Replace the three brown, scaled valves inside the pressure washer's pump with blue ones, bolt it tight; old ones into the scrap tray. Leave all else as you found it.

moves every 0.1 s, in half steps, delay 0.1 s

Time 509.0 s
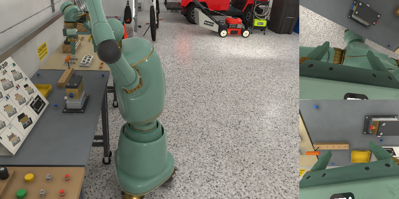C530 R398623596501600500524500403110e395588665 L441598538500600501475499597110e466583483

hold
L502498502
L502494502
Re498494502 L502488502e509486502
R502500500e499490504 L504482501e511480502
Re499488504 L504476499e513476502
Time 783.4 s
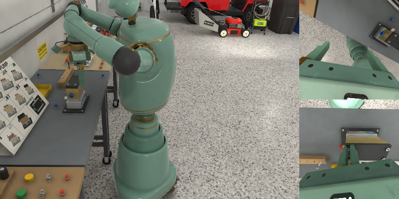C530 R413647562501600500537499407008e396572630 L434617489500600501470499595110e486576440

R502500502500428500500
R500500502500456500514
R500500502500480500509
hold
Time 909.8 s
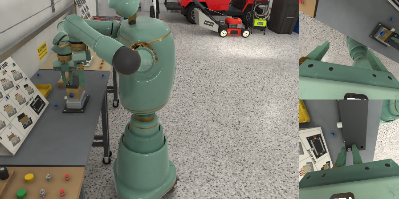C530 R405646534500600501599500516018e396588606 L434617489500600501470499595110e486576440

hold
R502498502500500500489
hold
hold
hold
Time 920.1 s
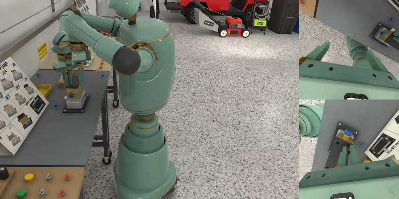C530 R405646534501600499432500427009e399576605 L434617488500600501470499595110e486576440

R500500502500396500500
R500500502500396500500
R500500502500396500500
R500500502500396500500
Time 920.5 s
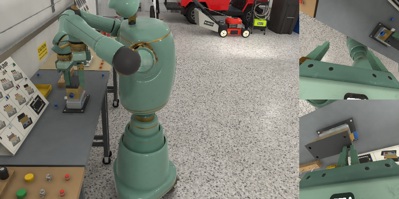C530 R405646535501600500505500400009e399575605 L434617489500600501470499595110e486576440

R500500502500396502500
R500500500500406502500
R500500500500426500500
R500500500500452500509
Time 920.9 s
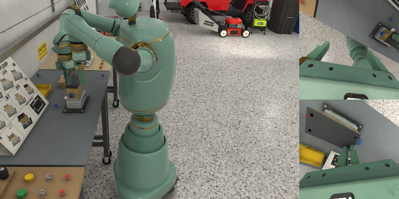C530 R405646535500600501573500431009e400574605 L434617489500600501470499595110e486576440

R500500500500478500500
hold
hold
R502498502500512500500
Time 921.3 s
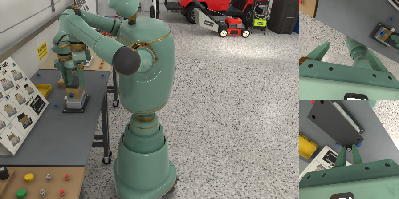C530 R405646535501600501586500449018e400574605 L434617489500600501470499595110e486576440

R500498502500532500500
R500498500500556500500
R500500500500582500500
R502500500500598500500
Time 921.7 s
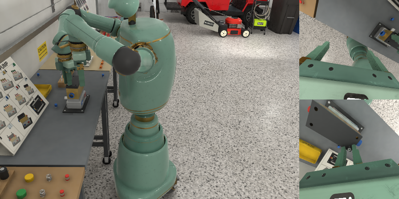C530 R405646535501600501572500430018e400574605 L434617489500600501470499595110e486576440

R500498500500604500500
R500498500500606500500
R502500500500604500500
R502500500500604500500e494512503
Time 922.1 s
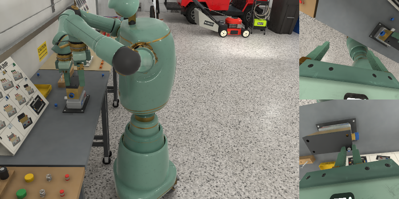C530 R405646535501600500502500400018e400575605 L434617489500600501470499595110e486576440

R502498500500604500500
R500500502500604500500
R500500502500604500500
R502500502500604500500
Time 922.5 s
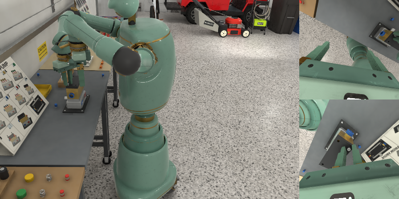C530 R405646534501600500430500428018e399577605 L434617489500600501470499595110e486576440

R500498500500604500500
R500498500500604502500
R500500502500604502500
R502500502500604500500
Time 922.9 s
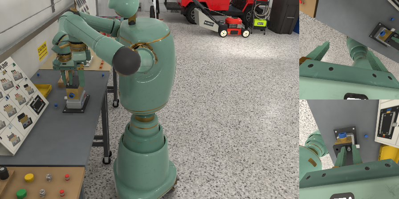C530 R405646534500600499400500500018e398578605 L434617489500600501470499595110e486576440

R502498500500606500500
R500498500500606500500
R500500502500604500500
R500500502500604500500
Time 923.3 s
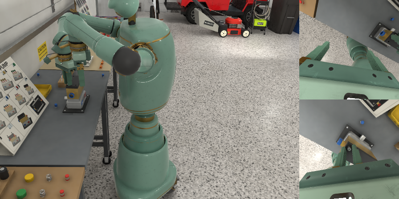C530 R405646534500600499430500572018e398579606 L434617489500600501470499595110e486576440

R502500500500604500500
R502498500500604500500
R500498500500604500500
R500500502500604500500
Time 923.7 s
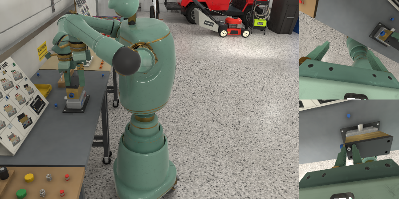C530 R405646534500600500502500600018e397581606 L434617489500600501470499595110e486576440

R500500502500604500500
R500500500500604500500
R502500500500604500500
R502498500500594500500
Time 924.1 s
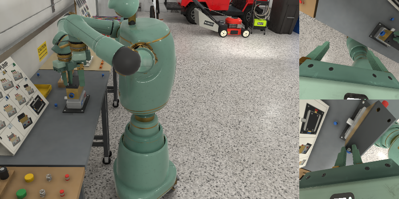C530 R405646535500600500573500568018e396584607 L434617489500600501470499595110e486576440

R502498502500574500500
R500500500500548500500
R500500500500522500500
hold
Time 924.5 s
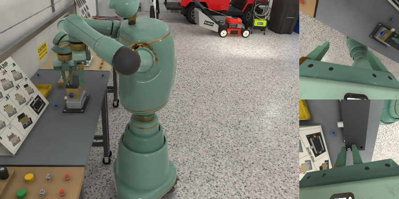C530 R405646535500600500598500518018e396586607 L434617489500600501470499595110e486576440

hold
R502498502500498500489
hold
hold
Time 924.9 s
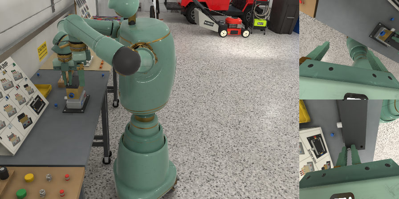C530 R405646535500600500599500516009e396586607 L434617489500600501470499595110e486576440

hold
R502498500500498500500
R502498500500480500500
R502498500500456500500
R502498500500430500500
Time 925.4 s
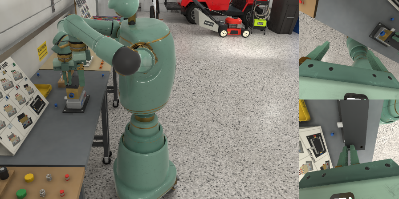C530 R405646535500600500597500522008e396586606 L434617489500600501470499595110e486576440

R502500500500408500500
R502500502500398500500
R500500502500396500500
R500500502500396500500
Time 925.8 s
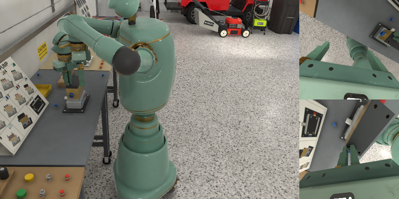C530 R405646534499600500565500576008e396583606 L434617489500600501470499595110e486576440

R500500502500396500500
R500500502500396500500
R502500502500396502500
R502500502500396502500
